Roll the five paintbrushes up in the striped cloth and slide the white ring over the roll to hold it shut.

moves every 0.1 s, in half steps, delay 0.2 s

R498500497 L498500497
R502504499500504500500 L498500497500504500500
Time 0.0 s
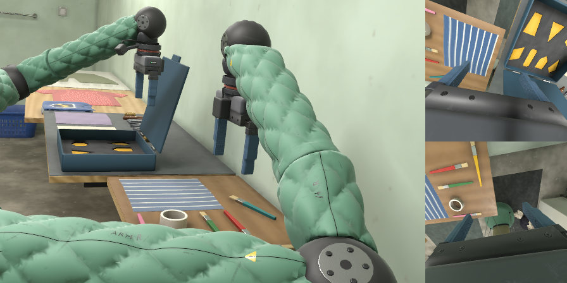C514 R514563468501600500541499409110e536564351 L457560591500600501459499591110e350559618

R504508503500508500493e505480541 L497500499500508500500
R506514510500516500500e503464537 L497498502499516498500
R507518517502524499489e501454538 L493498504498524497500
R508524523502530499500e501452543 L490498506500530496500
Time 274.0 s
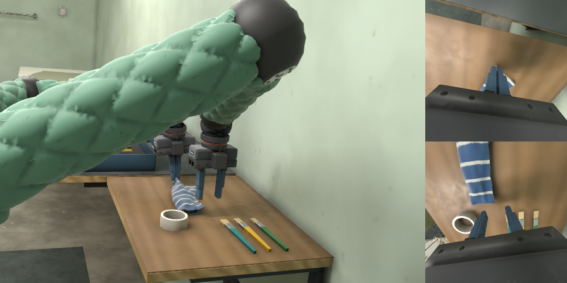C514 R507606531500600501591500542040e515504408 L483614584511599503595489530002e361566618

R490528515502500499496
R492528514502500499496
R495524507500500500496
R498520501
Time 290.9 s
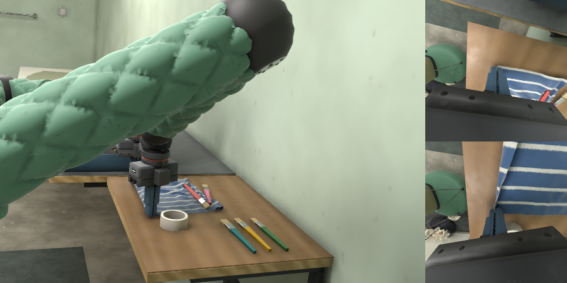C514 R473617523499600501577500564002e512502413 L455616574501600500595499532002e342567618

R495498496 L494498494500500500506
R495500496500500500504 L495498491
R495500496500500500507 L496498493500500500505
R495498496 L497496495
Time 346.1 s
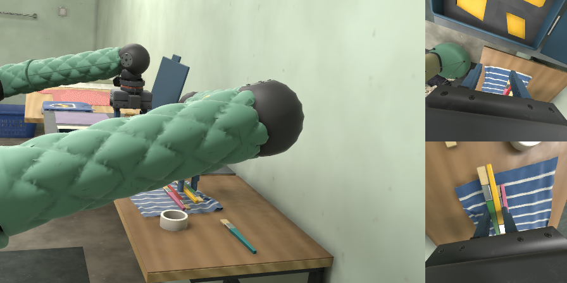C514 R493609552501600499409500459026e522533424 L447585588501600500592499540059e333561617

R482510512
R493512504
R497514499
R499512498
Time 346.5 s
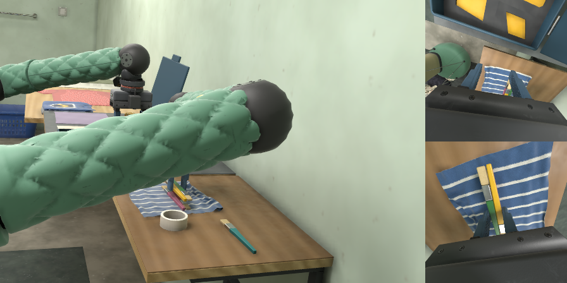C514 R487611557500600499409500459026e520534430 L447585588501600500592499540059e333561617

R499508498
R499504498
hold
hold
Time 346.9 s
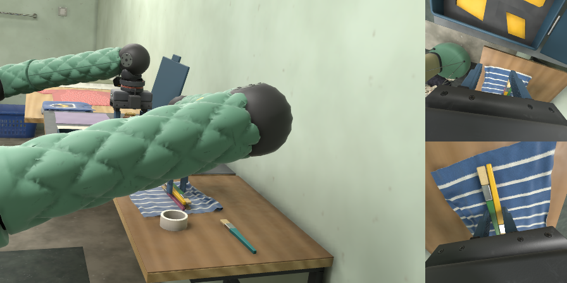C514 R487613557500600499409500459026e520536431 L447585588501600500592499540059e333561617

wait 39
R501502497
R501504497
R499506498
R500508500
hold
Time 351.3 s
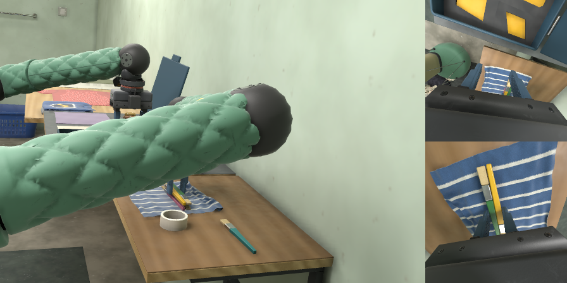C514 R487614557500600499409500459026e520536431 L447585588501600500592499540059e333561617

R502504499
hold
R499502498
hold
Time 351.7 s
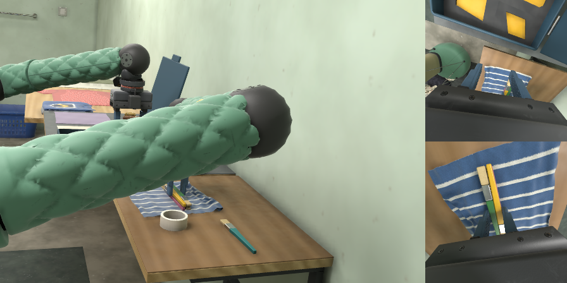C514 R487615558501600499409500459026e520537432 L447585588501600500592499540059e333561617

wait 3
R500502496500498500514
R500502496500498500509
R501500497
hold
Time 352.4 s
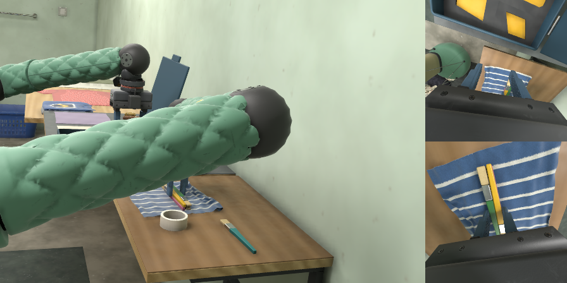C514 R487615557500600499409500458037e520537432 L447585588501600500592499540059e333561617

hold
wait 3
R500496496
R500488496
R500480496
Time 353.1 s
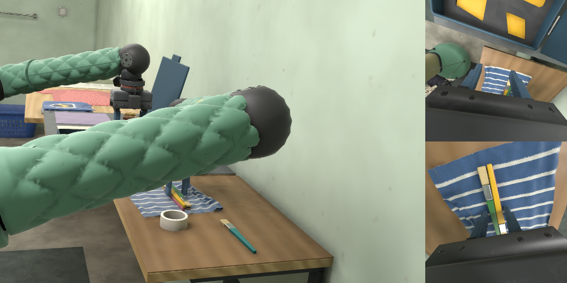C514 R487615558500600499409500458035e520537432 L447585588501600500592499540059e333561617

R499474494
R506474485
R517476472500502500503
R532482455
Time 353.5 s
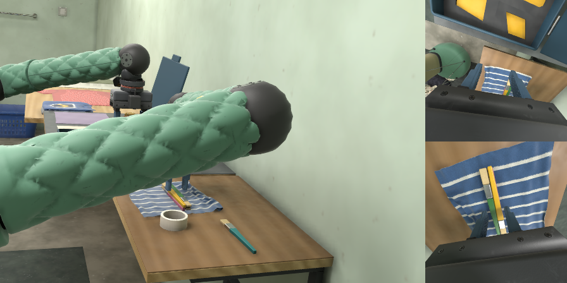C514 R487610557501600499409500458035e520535431 L447585588501600500592499540059e333561617

R545486441500500500497e506498485
R553490431500500500497
R556494428
R558498424500502500500
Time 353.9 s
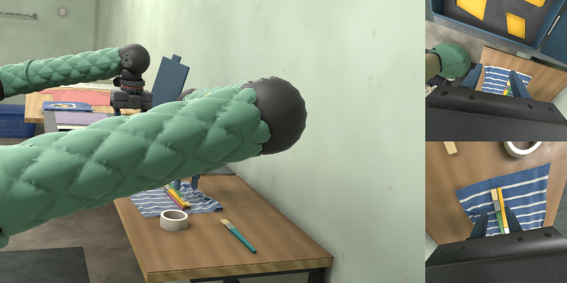C514 R495607547501600499409500459032e523532421 L447585588501600500592499540059e333561617

R558498424500502500497
R558500427
R557504429e508508477
R557512434500500500497e507510480
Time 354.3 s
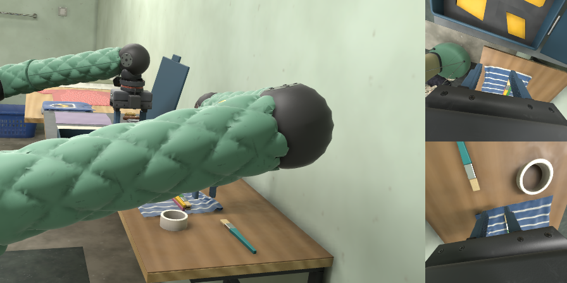C514 R507606531501600499409500460032e528532404 L447585588501600500592499540059e333561617

R557518434e509514479
R552522434500500500497
R551522435
R540522448
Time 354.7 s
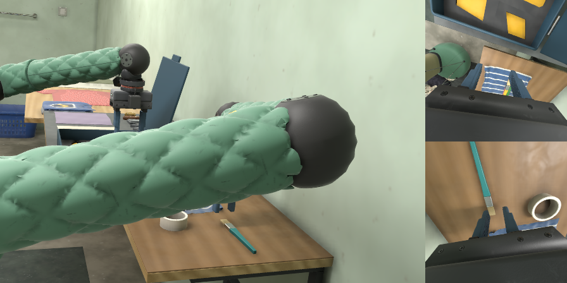C514 R519608517501600499409500459026e532533389 L447585588501600500592499540059e332561617

R528522464
R513522482
R503522494
R501520497
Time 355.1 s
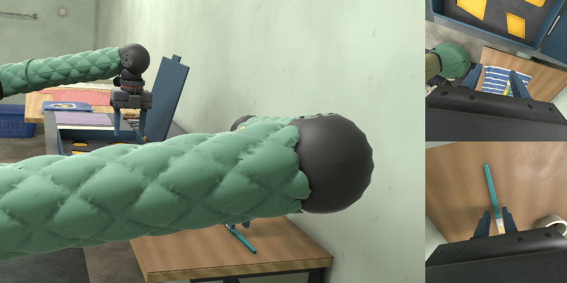C514 R526612508501600500409500460026e534537378 L447585588501600500592499540059e332561617

R501516497
R500512496
R498508497
R499504498
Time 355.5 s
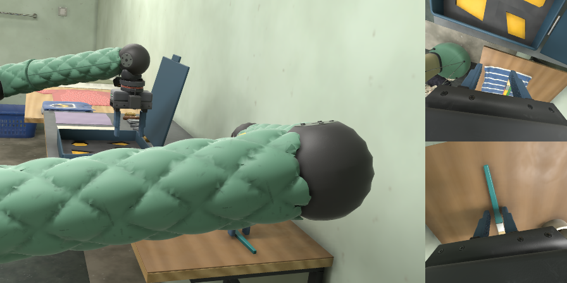C514 R527617507501600499409500460026e534539378 L447586588501600500592499540059e332561617

hold
R501502497
hold
hold
hold
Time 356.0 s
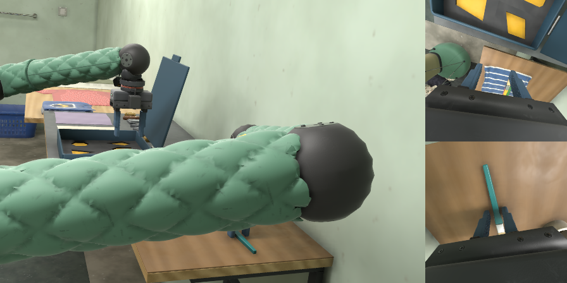C514 R527617507501600499409500460026e534540378 L447585588501600500592499540059e332561617

R498500497500500500497
R498500497500500500508
hold
R501502497500500500508
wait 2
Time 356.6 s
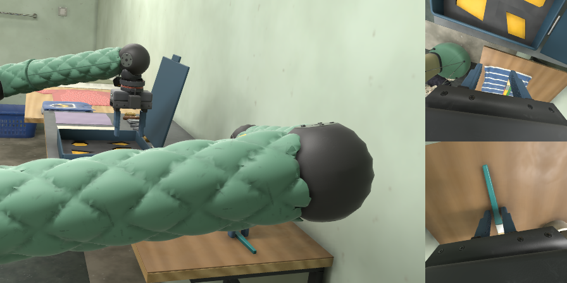C514 R527618507501600499409500460024e534540378 L447585588501600500592499540059e332561617

R499500498500500500497
hold
R499500498500500500497
R498502497
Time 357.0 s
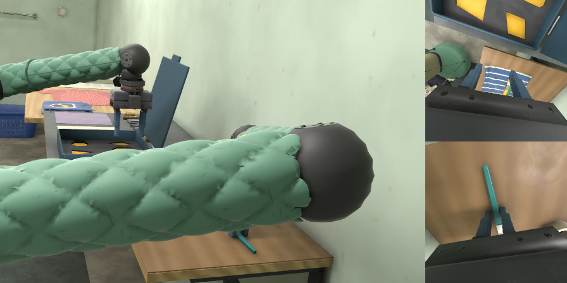C514 R527618507500600499409500460020e534540378 L447585588501600500592499540059e332561617

hold
hold
hold
R501502497500500500497
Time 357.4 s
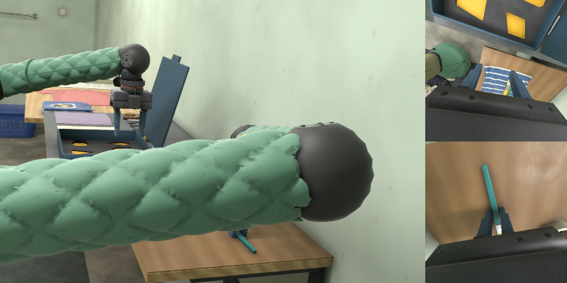C514 R526618507500600499409500460017e534540378 L447585588501600500592499540059e332561617

R501502497500500500496
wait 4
R501496497
R501488497
R498478497
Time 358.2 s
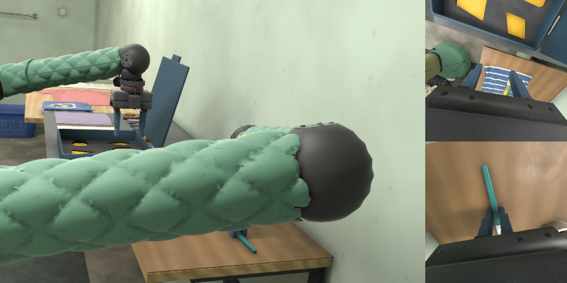C514 R527618507500600499409500460015e534540378 L447585588501600500592499540059e332561617

R498472497
R497472499500506500500e491482546
R497474502500512500500
R492480507500520500500
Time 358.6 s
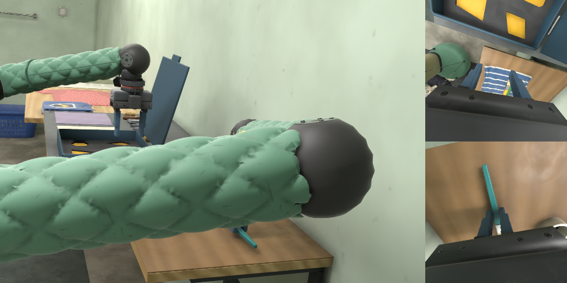C514 R527614507500600499409500460015e534538378 L447585588501600500592499540059e332561617

R490486510500528500500
R489492513500534500500
R489492513500538500500
R489492513500538500500
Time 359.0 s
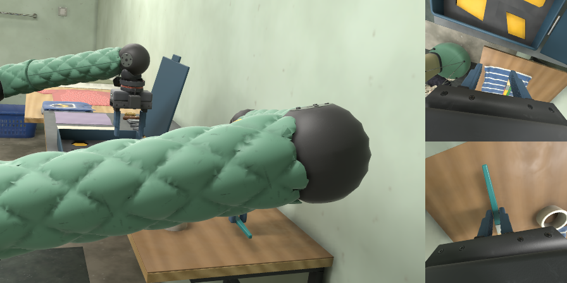C514 R525609509500600499404500473015e533534379 L447585588501600500592499540059e332561617

R487494514502538499500
R487494514502538499500e489484566
R487492514500538500500
R487490514500538500500
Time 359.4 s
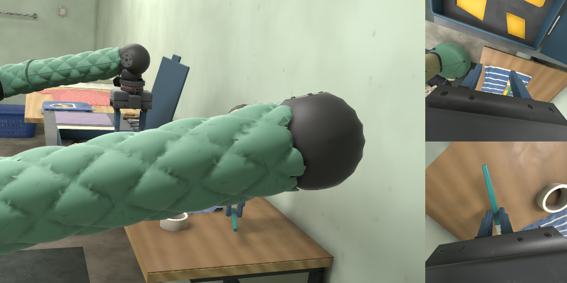C514 R523607512500600499400500497015e532532383 L447585588501600500592499540059e332561617

R487494514500536500500
R489494513500536500500
R489494513500538500500
R487492514502538499500
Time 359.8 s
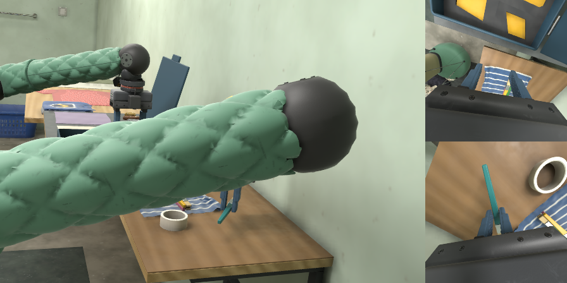C514 R520606516500600499404500529015e530528387 L447585588501600500592499540059e332561617

R485492515502536499500
R484494516500536500500
R484498516500538500500e481488573
R485500518500538500500e481488573
